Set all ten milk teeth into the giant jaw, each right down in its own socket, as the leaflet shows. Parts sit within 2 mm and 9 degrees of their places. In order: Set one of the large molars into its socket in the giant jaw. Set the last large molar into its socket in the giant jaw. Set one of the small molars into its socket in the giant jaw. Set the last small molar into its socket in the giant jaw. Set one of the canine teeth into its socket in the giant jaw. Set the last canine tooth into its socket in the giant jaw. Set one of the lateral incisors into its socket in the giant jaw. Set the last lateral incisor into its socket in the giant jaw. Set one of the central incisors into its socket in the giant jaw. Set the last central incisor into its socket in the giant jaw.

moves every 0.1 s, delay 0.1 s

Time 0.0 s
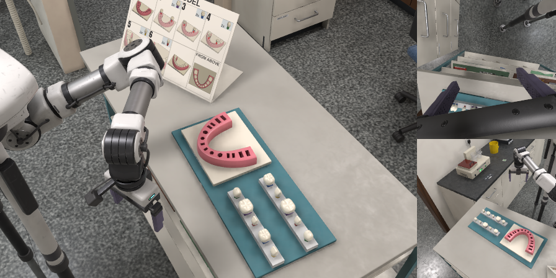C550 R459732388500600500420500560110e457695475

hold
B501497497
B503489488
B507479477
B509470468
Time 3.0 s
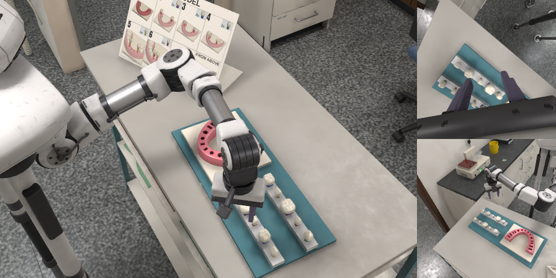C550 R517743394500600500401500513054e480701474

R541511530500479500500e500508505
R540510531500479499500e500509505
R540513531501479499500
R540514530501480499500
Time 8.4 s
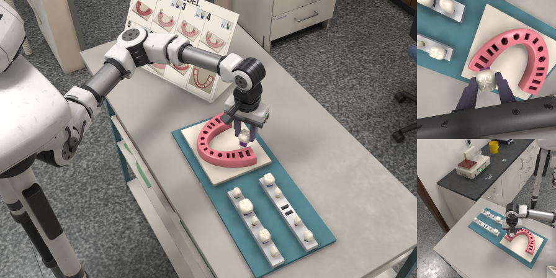C550 R523759469501600500413501549033e447715513

R480499536500521500500e467490514
R480499536500521500500e468489512
R478499539501519500500e466494512
R478501540500517501500
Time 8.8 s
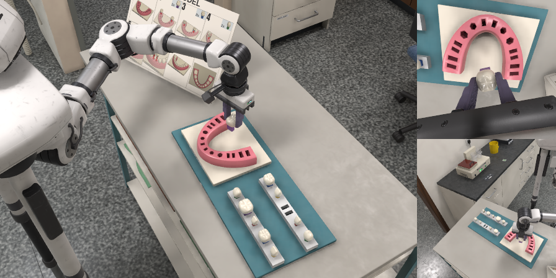C550 R515758483501600500430501572033e434713519

R481505535500511501500
R486510526500505500500
R492509514
R497505506
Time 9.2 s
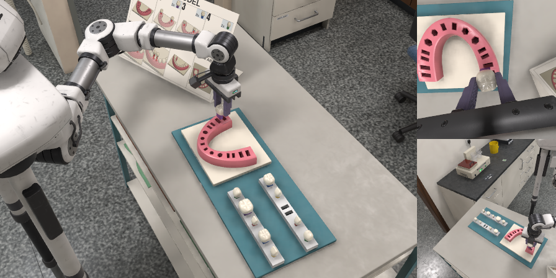C550 R508761496501600500440501580033e423715523

hold
hold
hold
R500501499
R499504499
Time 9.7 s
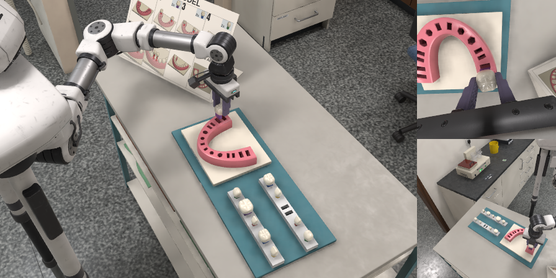C550 R507762497501600500440501580033e422715524

R499506499
R499506499
R499506499
R499506500
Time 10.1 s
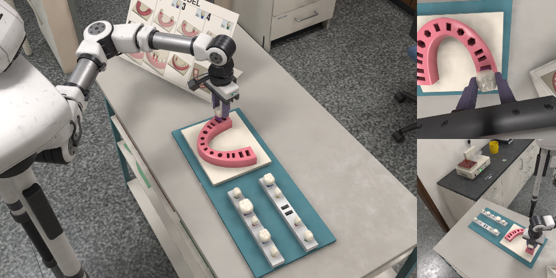C550 R507764496501600500440501580033e421716524

R500506500
R500506500
R500506500
R500506500
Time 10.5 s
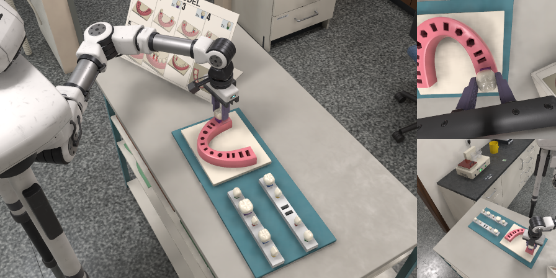C550 R507766496501600500440500580033e421718524

R500506500
R500507500
R500507500
R500506500
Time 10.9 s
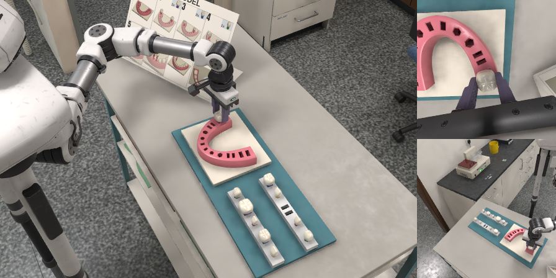C550 R507769496501600500440501580033e421719524

R500506500
hold
R500503500
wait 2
R500502500500500500520
R500501500
hold
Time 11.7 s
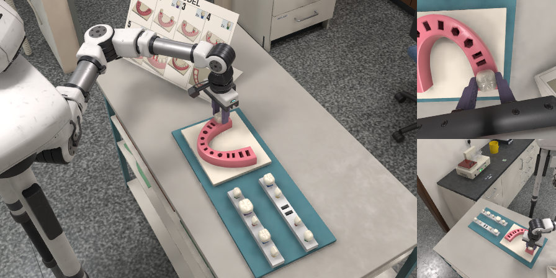C550 R507770496501600500440500580033e421720524

hold
hold
hold
hold
R500490500
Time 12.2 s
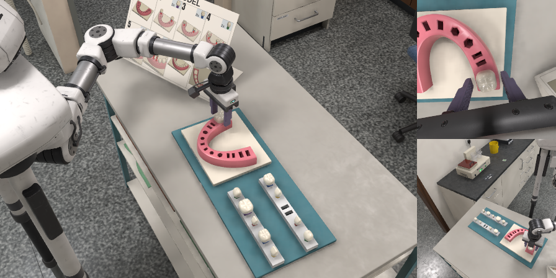C550 R507770496501600500440500580053e421720524

R501481498
R503477489500498500500
R505481478500495500500
R506488469500489500500
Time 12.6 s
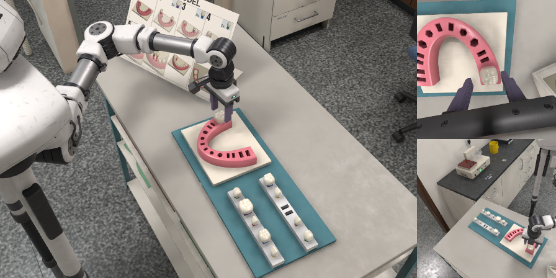C550 R507764494501600500439501579053e422717524

R506495465500483500500
R507499463500480500500
R508500464500479500500
R508500464500479500500
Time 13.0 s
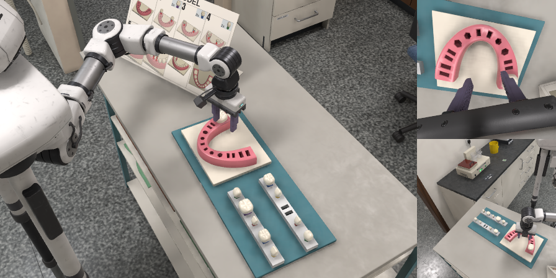C550 R510761480501600500422500563053e429713521

R507500464499479500500
R507500464499479500500
R508500465500479500500
R508501465500479500500
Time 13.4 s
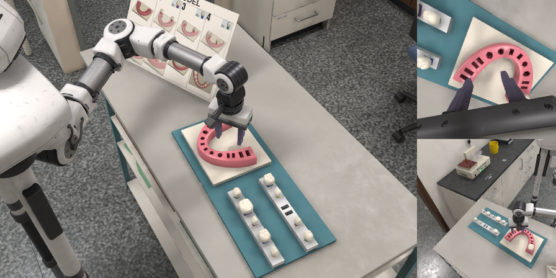C550 R513761466501600500407500538053e438710518

R507501465500479500500
R506502464499479500500
R506502464500479500500
R507503464500479500500
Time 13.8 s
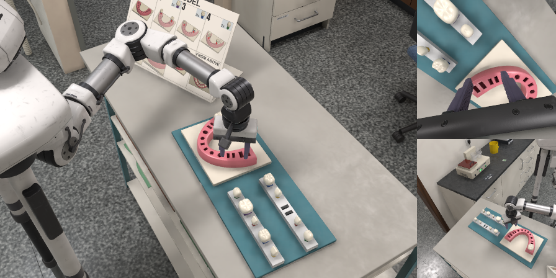C550 R516762451500600500400500510053e448708512

R507503465500479500500
R508503465499479500500
R508504465499479499500
R508504464500479499500
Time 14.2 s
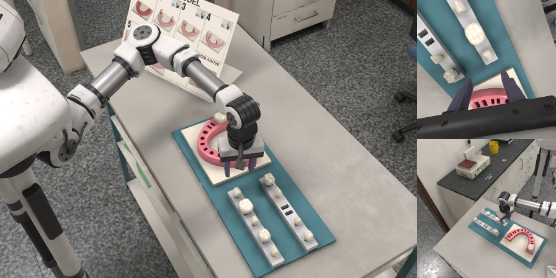C550 R519763437500600500402500480053e457705505

R507504463500481500500
R507504465500486500500e523501477
R507504470500492500500
R505503480
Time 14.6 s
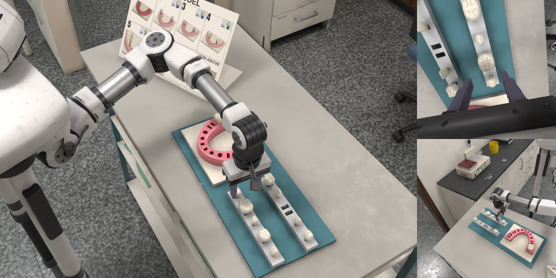C550 R522765423500600501409500458053e466704496

R502501490500499500500
hold
R500500500
hold
hold
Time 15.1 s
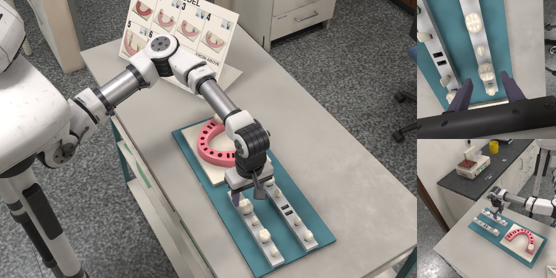C550 R523765419500600501410500457053e470705492

hold
R500507500
R500514500
R500519500
R500518500
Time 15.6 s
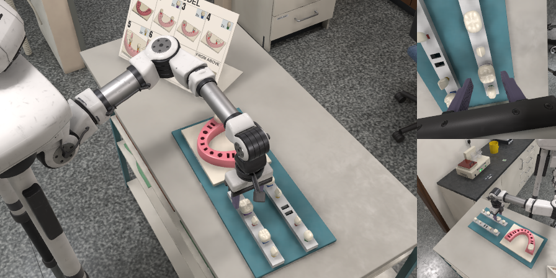C550 R523769419500600501410500457053e470706492

R500515500
R500511500
R500506500
hold
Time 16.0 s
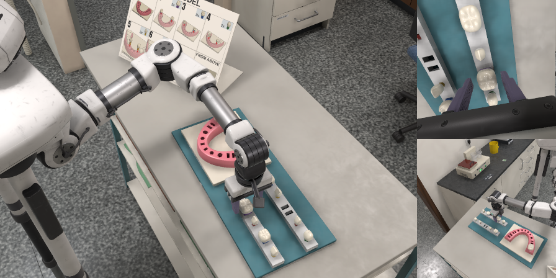C550 R523774419500600501410500457053e471709492

R500501500
R500500500499500500478
hold
R500500500
hold
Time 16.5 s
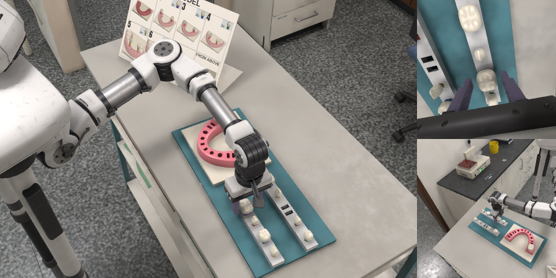C550 R523775419500600500410500457053e471709493

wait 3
R500500500500500500497
R500500500500500500497
hold
hold
R500493500
R500485500
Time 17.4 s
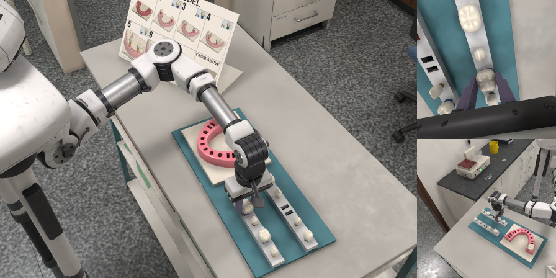C550 R523775419500600500410500457034e471709493

R500476500
R500472501501498500500
R500472504501492500500
R501476508500486500500
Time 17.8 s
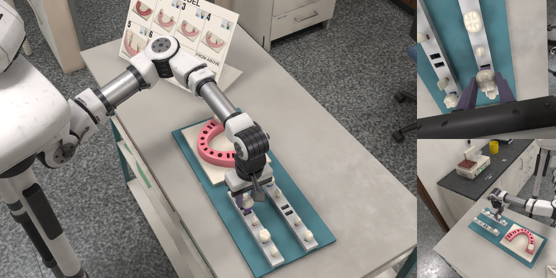C550 R523767419500600500410500456034e470705492

R500483513500482500500
R500489517500480500500
R500494518500480500500
R501497519500480500500
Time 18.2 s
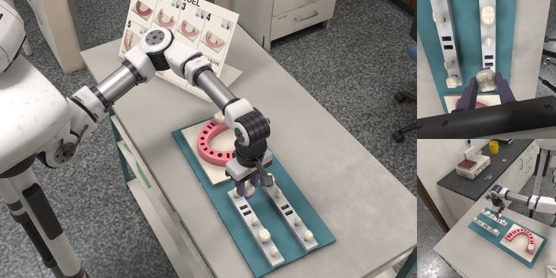C550 R523759424500600501422500437034e466700494

R500499519500481500500
R500500520500481500500
R500500520500481500500
R500500521500480500500
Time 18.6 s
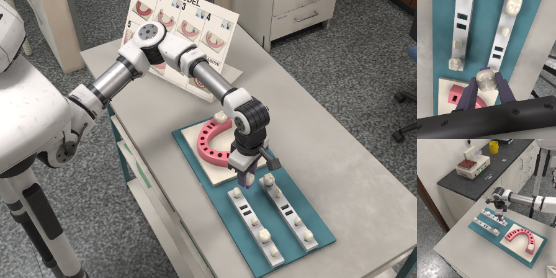C550 R523759431500600500442500419034e462699498

R500500520500480500500
R500500520500480500500
R501500520500481500500
R501500520500481500500
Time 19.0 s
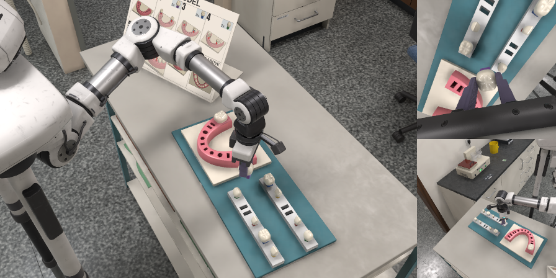C550 R523759439500600500467500406034e457697502

R500500520500481500500
R500500520501480500500
R500499520501480500500
R501499520500480500500
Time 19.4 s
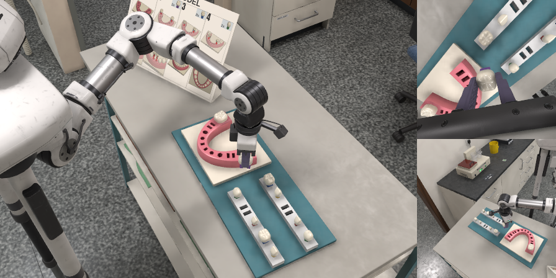C550 R523759448500600500493500400034e453696504

R501500522500481500500
R501502523500482500500
R500506523500487500500
R500509521500493500500
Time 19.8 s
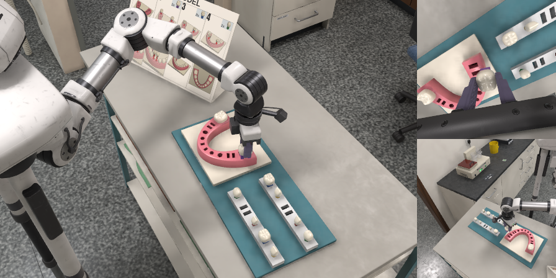C550 R523759456500600500520501402034e449694507

R500509514
R500505506
R500502501
hold
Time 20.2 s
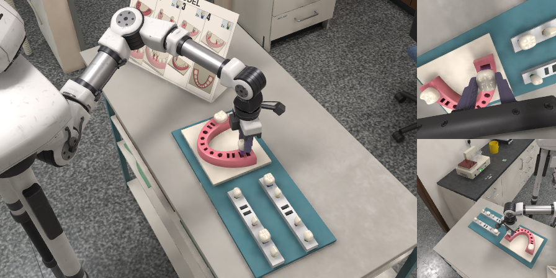C550 R523762462500600500526500403034e446696509

hold
R500501499
R501503499
R501505499
R500506500
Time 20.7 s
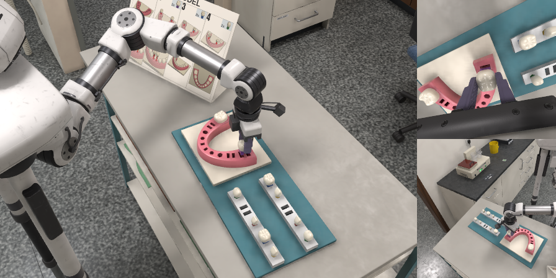C550 R524763462500600500525501403034e447696509

R500506500
R500506500
R501506500
R500506500
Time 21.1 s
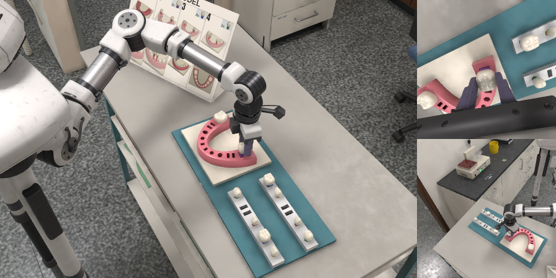C550 R524765462500600500525501403034e447697509

R500507500
R500508499
R500506499
R500506499
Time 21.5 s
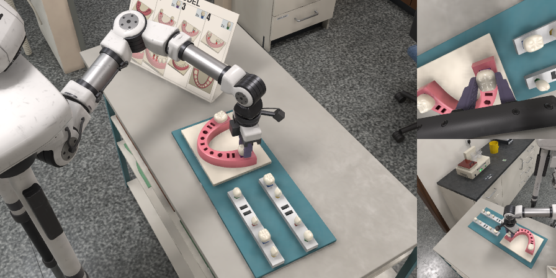C550 R524768462499600501525501403034e447698509

R500506499
R500507499
R500505499
hold
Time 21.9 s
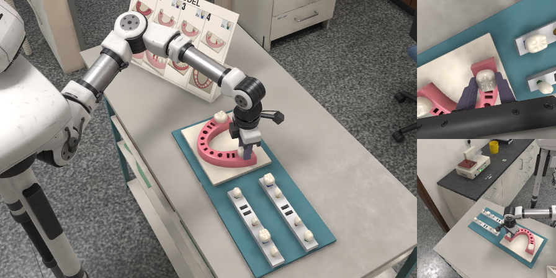C550 R524770462500600501525501403034e448699509

hold
R500502500499500500513
R500501499
hold
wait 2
